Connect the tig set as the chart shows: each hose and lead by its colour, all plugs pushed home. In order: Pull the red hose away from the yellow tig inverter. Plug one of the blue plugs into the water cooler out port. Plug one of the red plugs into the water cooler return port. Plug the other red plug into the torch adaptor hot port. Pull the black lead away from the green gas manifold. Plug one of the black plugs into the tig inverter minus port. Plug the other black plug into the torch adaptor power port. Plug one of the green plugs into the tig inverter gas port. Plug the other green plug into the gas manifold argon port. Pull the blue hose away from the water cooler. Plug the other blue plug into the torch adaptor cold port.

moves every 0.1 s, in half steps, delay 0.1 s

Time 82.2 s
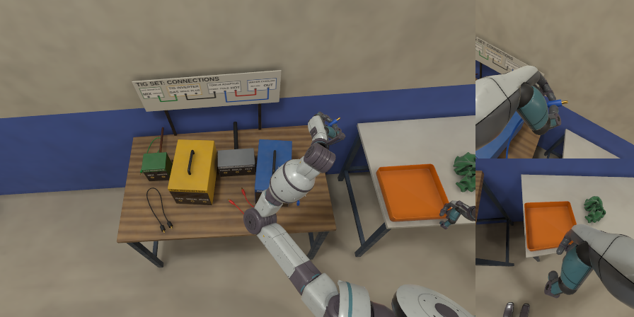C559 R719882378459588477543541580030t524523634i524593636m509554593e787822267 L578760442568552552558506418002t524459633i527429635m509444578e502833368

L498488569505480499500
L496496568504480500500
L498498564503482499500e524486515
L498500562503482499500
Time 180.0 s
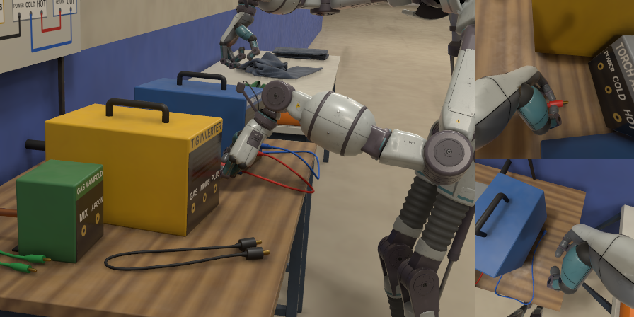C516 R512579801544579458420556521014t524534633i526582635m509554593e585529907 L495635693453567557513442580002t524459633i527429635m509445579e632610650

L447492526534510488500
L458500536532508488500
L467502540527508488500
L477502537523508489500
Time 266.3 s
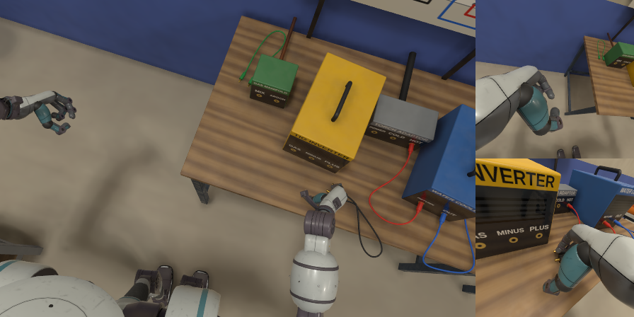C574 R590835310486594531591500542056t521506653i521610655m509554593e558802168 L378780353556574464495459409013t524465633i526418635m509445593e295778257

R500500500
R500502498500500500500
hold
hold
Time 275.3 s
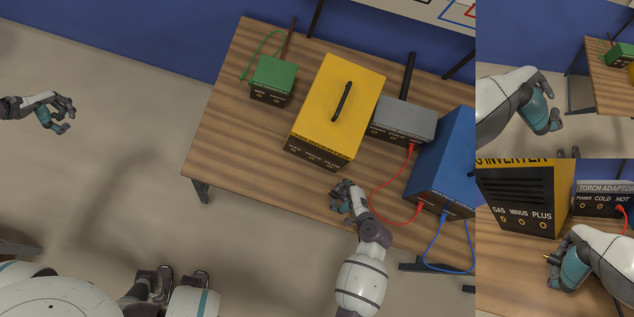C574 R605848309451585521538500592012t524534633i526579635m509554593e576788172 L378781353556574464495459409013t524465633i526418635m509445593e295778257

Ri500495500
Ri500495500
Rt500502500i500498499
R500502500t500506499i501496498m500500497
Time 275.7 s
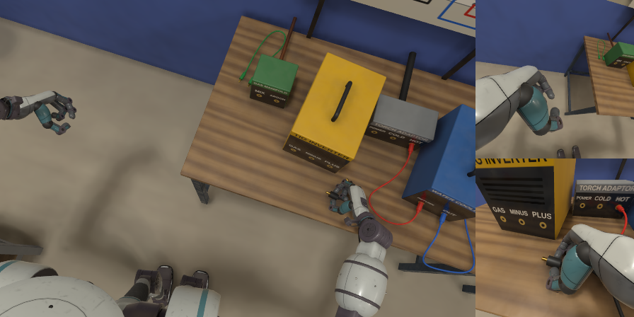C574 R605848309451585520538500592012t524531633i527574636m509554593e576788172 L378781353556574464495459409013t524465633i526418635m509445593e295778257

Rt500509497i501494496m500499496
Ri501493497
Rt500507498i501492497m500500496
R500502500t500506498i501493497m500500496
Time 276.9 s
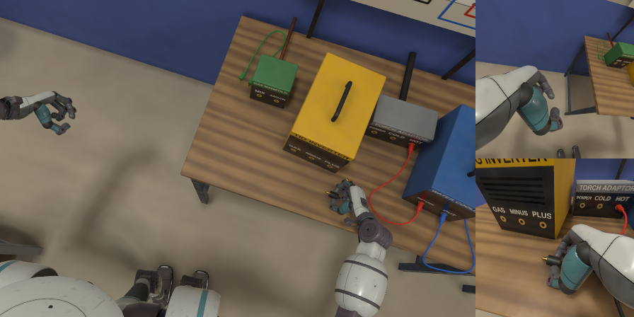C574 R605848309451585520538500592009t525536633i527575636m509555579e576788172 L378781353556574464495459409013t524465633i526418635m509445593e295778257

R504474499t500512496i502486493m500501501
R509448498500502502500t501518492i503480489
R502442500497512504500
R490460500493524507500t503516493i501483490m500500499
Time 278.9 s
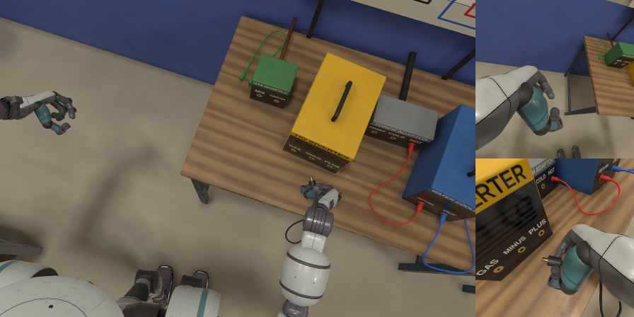C574 R581837317465576554593535511008t523537633i526574636m509556579e545813174 L378781353556574463495459409013t524465633i526418635m509445593e295778257

R467502514492534511500
R469502514494534511500
R473502515494534511500
R475504513494530509500e464520548
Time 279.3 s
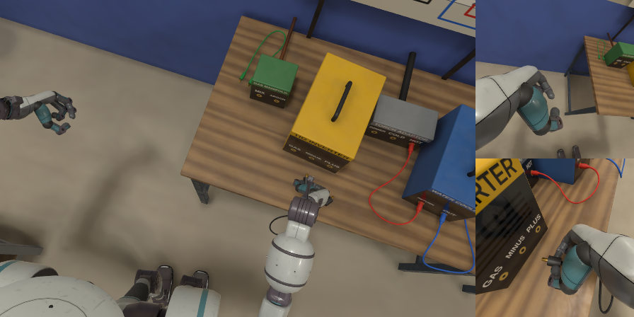C574 R575837320474576559590542486008t523537633i526574636m509556579e533820185 L378781353556574463495459409013t524465633i526418635m509445593e295778257

R478504510495524507500
R484502507496520507500
R489500506497514506500
R491500504497508504500
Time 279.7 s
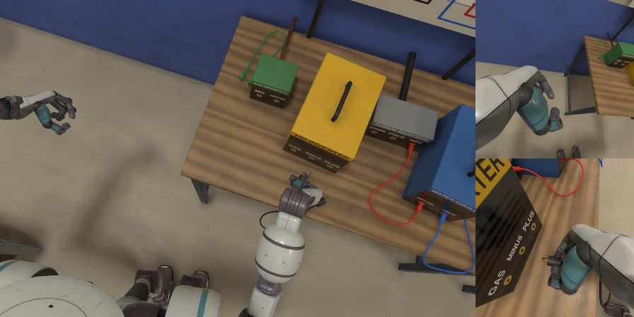C574 R571837322480576562583547469008t523537633i526574636m509556579e526824193 L378781353556574463495459409013t524465633i526418635m509445593e295778257

hold
hold
R500500500
Rt506519492
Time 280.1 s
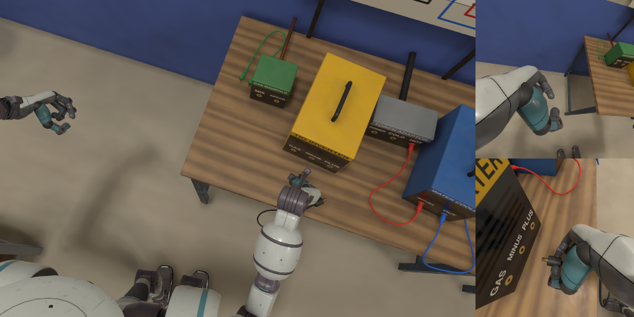C574 R570837322481577561582547467008t523537633i526574636m509556579e525824195 L378781353556574464495459409013t524465633i526418635m509445593e295778257

hold
hold
R500500500500502500500
hold
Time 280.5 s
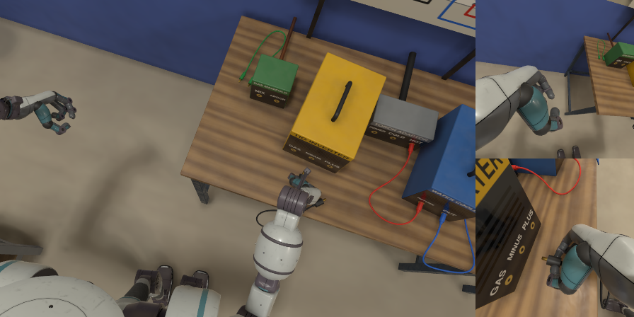C574 R570837322481577561582547467008t525536633i526574636m509556579e525824195 L378781353556574464495459409013t524465633i526418635m509445593e295778257

hold
R509498516498500502500
R518496532496502501500
R523494539496502501500
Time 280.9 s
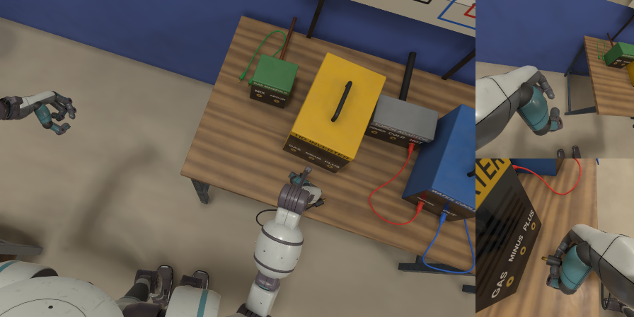C574 R571837324481577561581547466008t525536633i526574636m509556579e525824197 L378781353556574464495459409013t524465633i526418635m509445593e295778257

R522498535496502501500e522494541
R517498526498502502500
R511496516498502502500
R505496507
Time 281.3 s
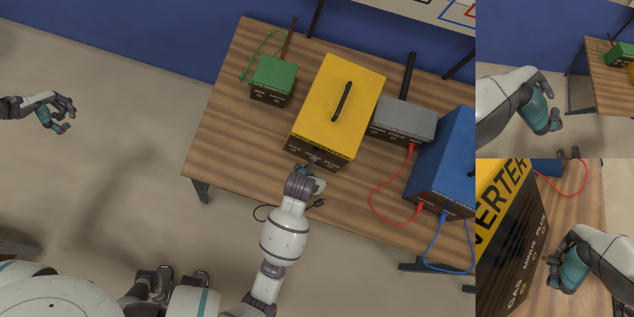C574 R575837330481578559581547464008t526536633i526574636m509556579e529823206 L378781353556574463495459409013t524465633i526418635m509445593e295778257

hold
hold
hold
hold
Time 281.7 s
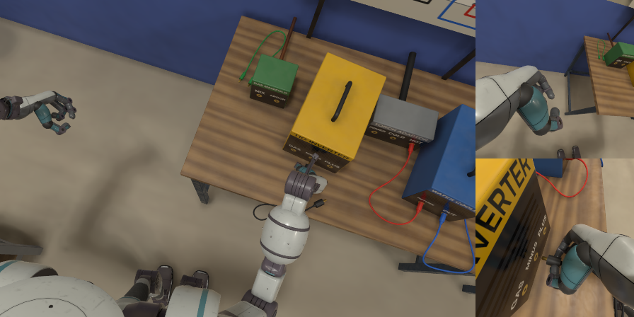C574 R576836331481579559580547463008t526536633i526574636m509556579e529823208 L378781353556574464495459409013t524465633i526418635m509445593e295778257

hold
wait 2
R501500504t502519492i505479487
R502500509
R504500511
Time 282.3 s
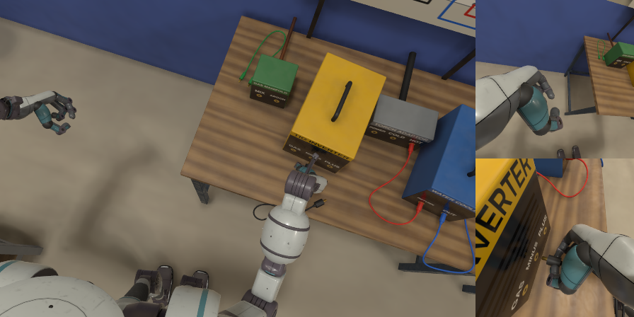C574 R576836332481579559580547463008t525536633i526574636m509556579e529823208 L378781353556574464495459409013t524465633i526418635m509445593e295778257

R504500511
R502498511
R502498511t502517493i504480488m500500499
R504498509t502513496i503484491m500501498
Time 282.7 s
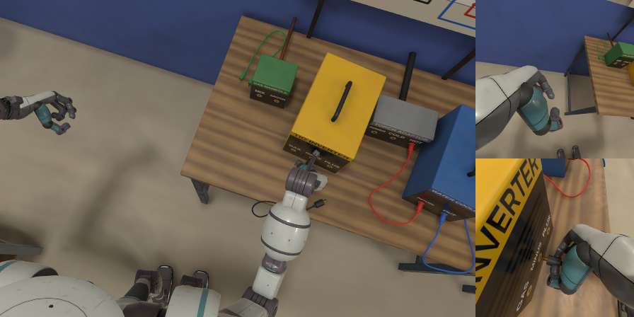C574 R576836334481579559580547463008t525536633i526574636m509556579e530823210 L378781353556574463495459409013t524465633i526418635m509445593e295778257

R506500509502498500500t502509497i503488493m500501498
R506500509502496498500t502508498i501488494
R506500509502496498500t502510497i502488493m500500501
R500500498500500500500t503513495i503484491
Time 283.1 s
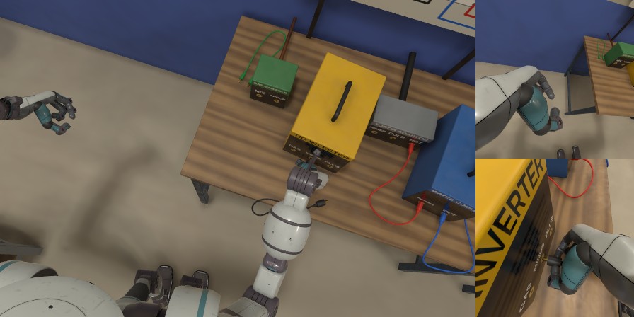C574 R577836335480578559581547465009t523536633i526575636m509557577e531823211 L378781353556574464495459409013t524465633i526418635m509445593e295778257

R498500498
hold
hold
hold
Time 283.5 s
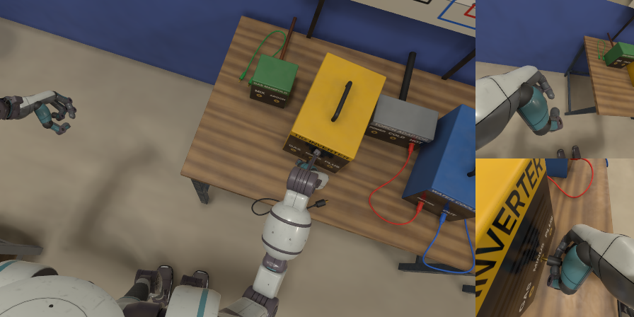C574 R577836335480578559581547465009t524536633i527574636m509556578e530823211 L378781353556574463495459409013t524465633i526418635m509445593e295778257

hold
R499500496500496500500t503515494i503483490
R496500491t503511496i502486493m500500499
R496500491t503509497i501489494
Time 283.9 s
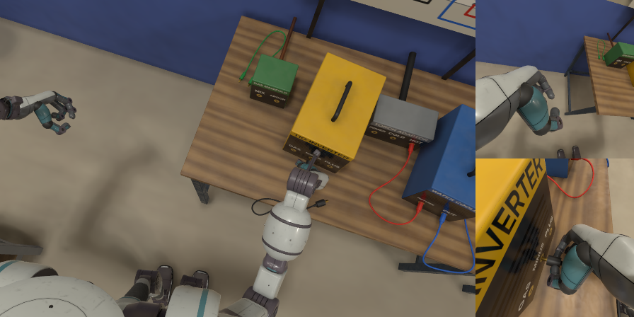C574 R577836335480578559581547466009t524536633i528574636m509556578e530823210 L378781353556574464495459409013t524465633i526418635m509445593e295778257

R499500496
Rm500500501
hold
hold
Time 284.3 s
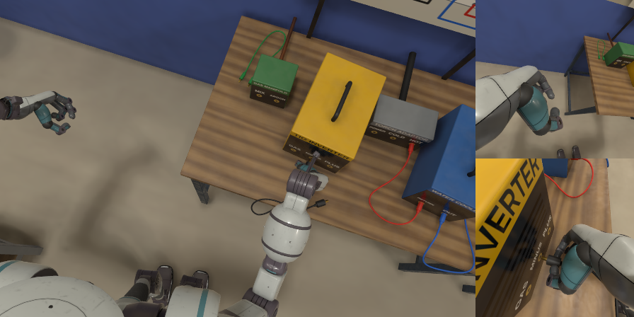C574 R577836334479578559581547466009t526536633i528575636m509556578e530823209 L378781353556574464495459409013t524465633i526418635m509445593e295778257

R500498500
R502494502
R503494505
R505496507
R504498509498502500500
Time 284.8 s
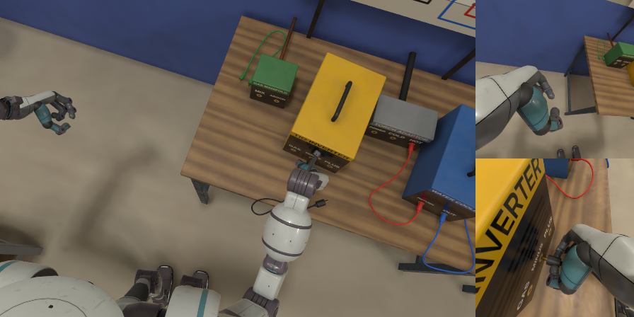C574 R577836334479578559581547466010t526536633i528575636m509557578e531823210 L378781353556574464495459409013t524465633i526418635m509445593e295778257

R503498507496502501500
R502498509496502501500i501487494
R500500500500500500500t502513495i502485492m500499500
hold
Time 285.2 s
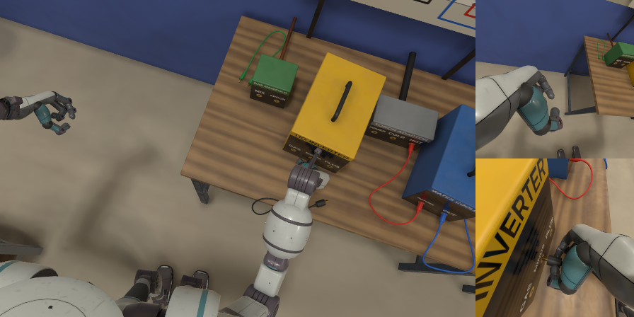C574 R578835335480579558581547464009t524536633i526575636m509556578e531822212 L378781353556574464495459409013t524465633i526418635m509445593e295778257

hold
hold
hold
hold
R497500495498502502500t502510497i502488494
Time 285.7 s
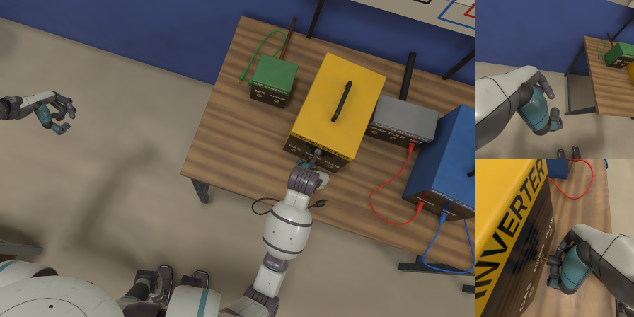C574 R577835335480579558581547465009t525536633i527575636m509556578e531823212 L378781353556574464495459409013t524465633i526418635m509445593e295778257

R494500491t502509497i502489495
hold
R497500495
hold
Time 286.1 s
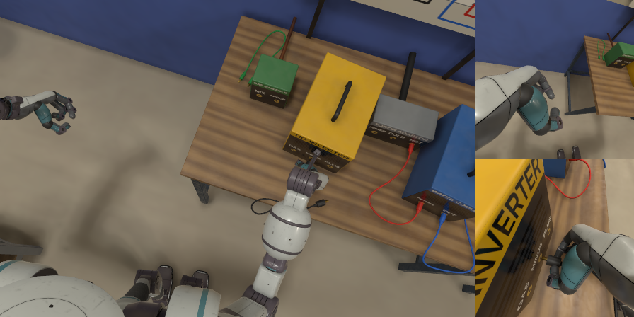C574 R577835333480579558580547463009t525536634i526575636m509556578e530823211 L378781353556574463495459409013t524465633i526418635m509445593e295778257

hold
hold
R502500502
R501504504
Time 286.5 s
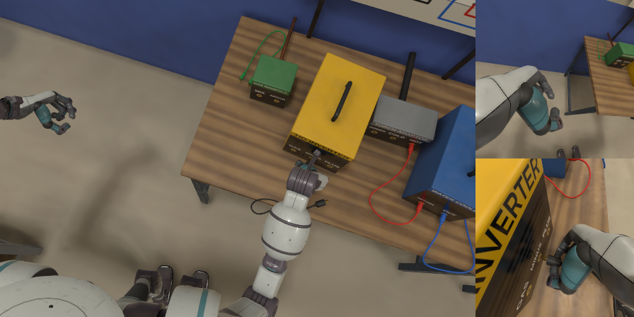C574 R576835333480579558580547464009t525536634i526575636m509556578e530823211 L378781353556574464495459409013t524465633i526418635m509445593e295778257

R503506507
R503504507
R505502507500498500500
R505500507502496500500
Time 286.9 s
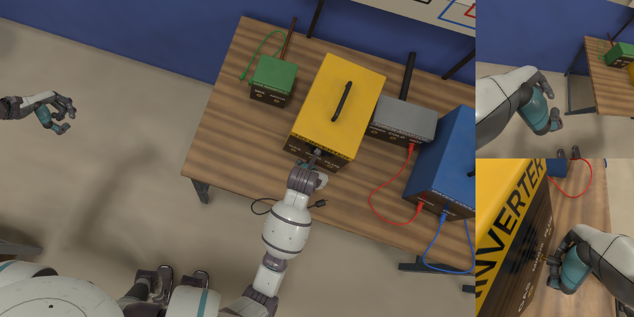C574 R577836335480579558580547464009t525536634i526575636m509556578e530823212 L378781353556574464495459409013t524465633i526418635m509445593e295778257

R505500507502496498500
R505500507
R504500509
R506500511t502511496i503487493
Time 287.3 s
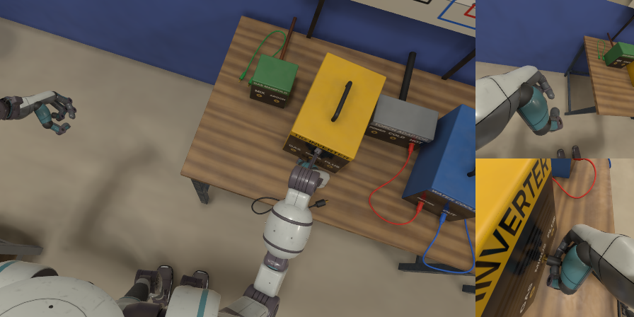C574 R578836336479579558581547466009t525536634i526575636m509556578e531823212 L378781353556574464495459409013t524465633i526418635m509445593e295778257

Rt502513495i503485492
R503500507t502515494i503483491
Rt503517493i503481490
Rt503519492i504480489
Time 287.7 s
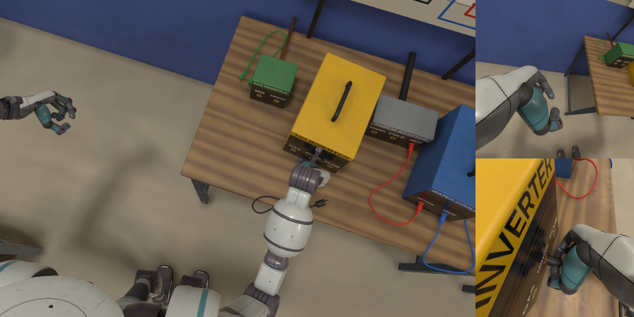C574 R579837337479579558581547466009t524536633i527574636m509556578e531822213 L378781353556574464495459409013t524465633i526418635m509445593e295778257

Rt504520491i504479488
R501498506
R502498509
R504498511
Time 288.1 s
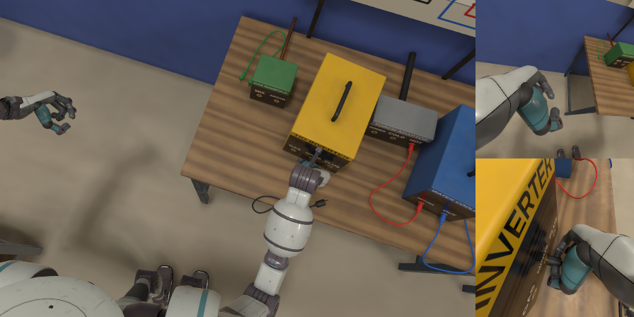C574 R579837337479579558581547466008t524536633i528574636m509556578e531822213 L378781353556574464495459409013t524465633i526418635m509445593e295778257

R506498513
R505498515
R507498518t503520491
R508498520
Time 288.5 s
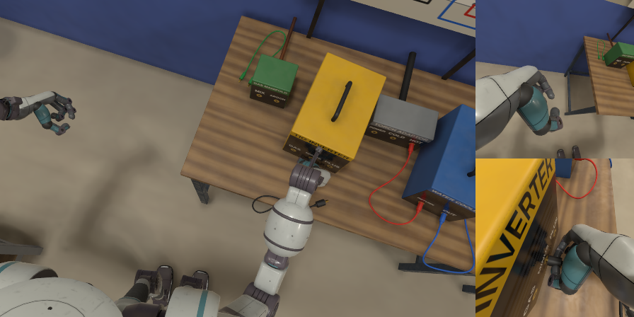C574 R579837337479579558581547465008t523537633i528574636m509556578e531822214 L378780353556574464495459409013t524465633i526418635m509445593e295778257

R508496522
R508498522500498500500
hold
R500500502 L501502504
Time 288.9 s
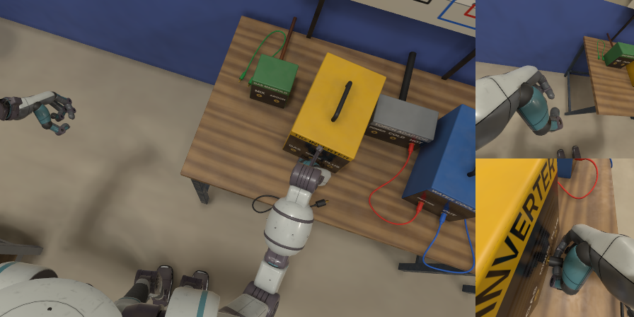C574 R579837338479578559581547465007t519537632i528575636m509556578e531822215 L377780353556574464495460409013t524465633i526418635m509445593e295778257

hold
R501502506
hold
hold
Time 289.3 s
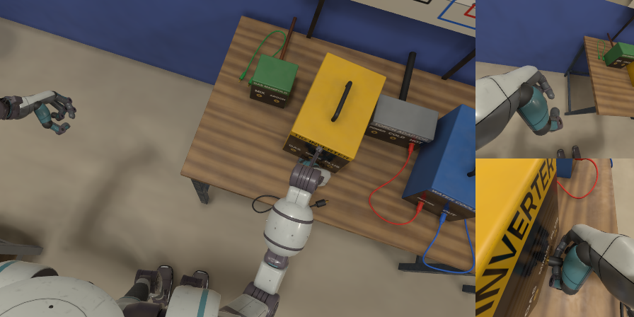C574 R579837338479578559581547466008t520537632i528575636m509556578e531822214 L378780353556574464495459409013t524465633i526418635m509445593e295777257

hold
R496498507500508500500
R494498509500516500500
R494498509500512500500
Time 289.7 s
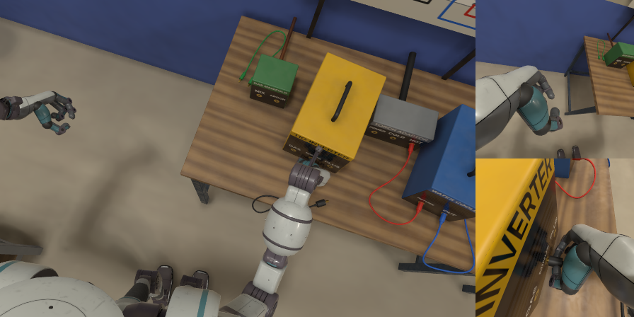C574 R579837338482578559580547462008t521537632i528575636m509556578e530823215 L378780353556574464495459409013t524465633i526418635m509445593e295778257

hold
hold
hold
R500498508
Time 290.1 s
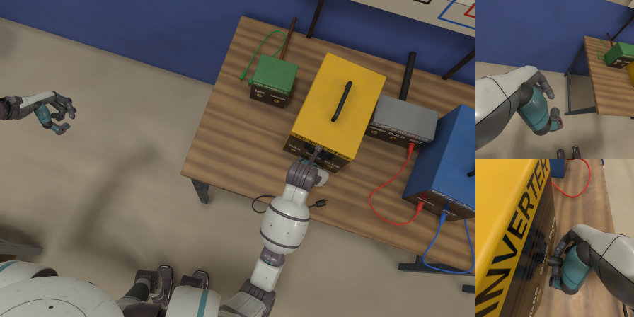C574 R579837338484578560578547459008t521537632i528575636m509556578e528823216 L378780353556574464495459409013t524465633i526418635m509445593e295778257

R502498511500500500500
R502498513
R503498515
R503498517
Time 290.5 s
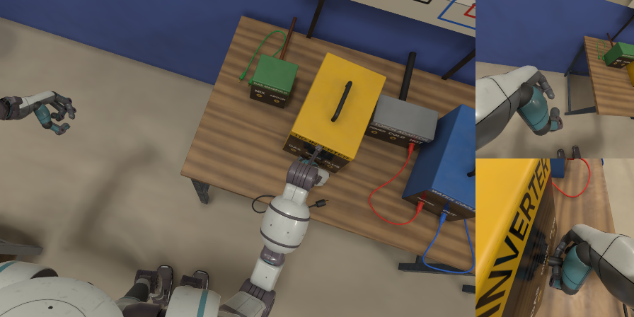C574 R579837339484578560578547459007t520537632i528575636m509556578e528823217 L377780353556574464495459409013t524465633i526418635m509445593e295778257

R504498519
R503500517
R503498517
R505498517
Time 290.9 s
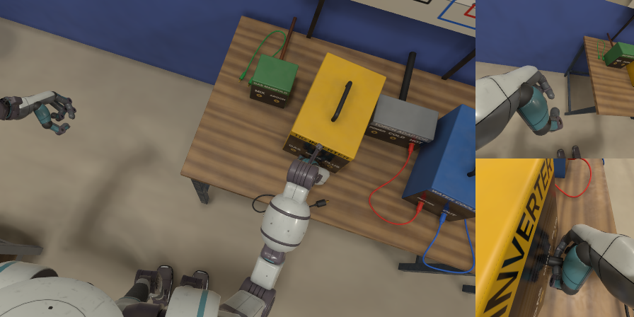C574 R579837340485578560578547459007t520538632i528575636m509556578e528823218 L377780353556574464495459409013t524465633i526418635m509445593e295778257

hold
R505500517
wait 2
R502500513
R500500508
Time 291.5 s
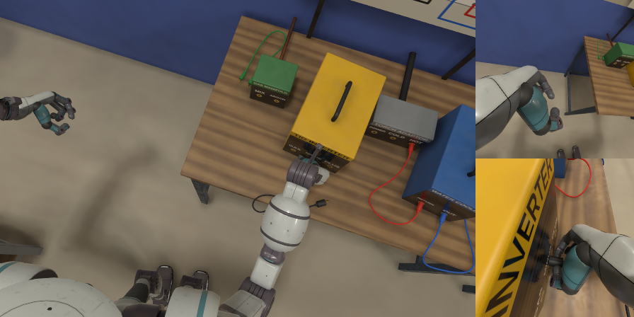C574 R579836340485578561578547459007t520538632i528575636m509556578e528823218 L377780353556574464495459409013t524465633i526418635m509445593e295777257

R499500506
R497498504
R496498501
R496498499
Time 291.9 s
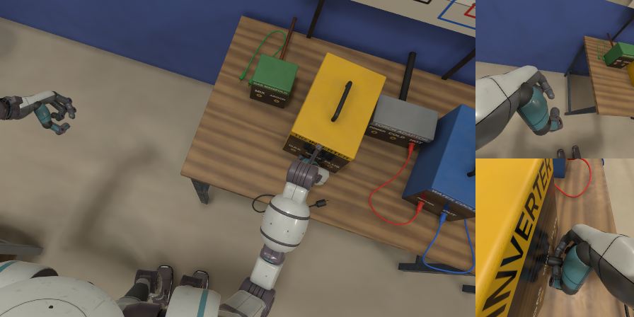C574 R579837339485578560578547459007t521537632i528575636m509556578e528823218 L378780353556574464495459409013t524465633i526418635m509445593e295777257

R496498499
R496498499
hold
R496498499
R500500500500500500500
hold
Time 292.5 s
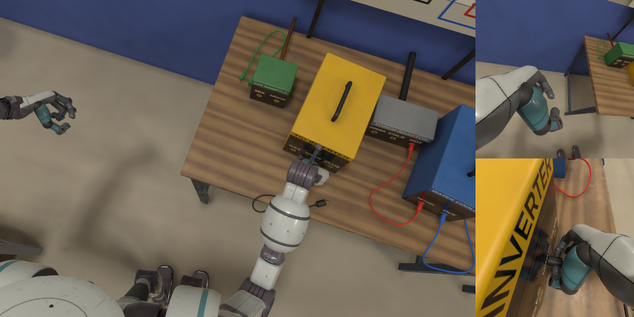C574 R579837339484578560578547459008t522537632i528575636m509556578e528823217 L378781353556574463495459409013t524465633i526418635m509445593e295778257

hold
hold
R500500500
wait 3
Rt504518492
Rt502509497i501490495
Rt500499500i500499500
Ri500501500
hold
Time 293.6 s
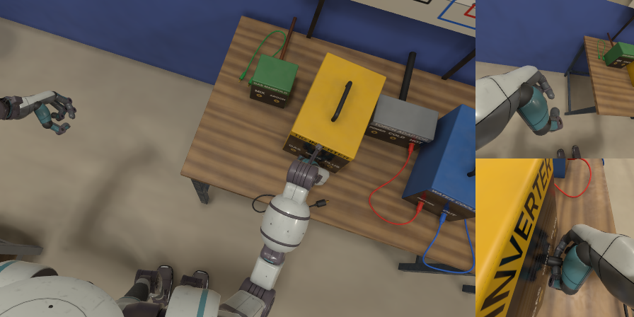C574 R579837339484578560578547459010t521536633i528576637m509556578e528823217 L378781353556574463495459409013t524465633i526418635m509445593e295778257

Rt500499499
Ri500501500
Rt500494501i499505499m500500502
Rt502491502i498511498m500499507
Rt503493501i498509499m500500507
Rt502499500i498504500m500500507
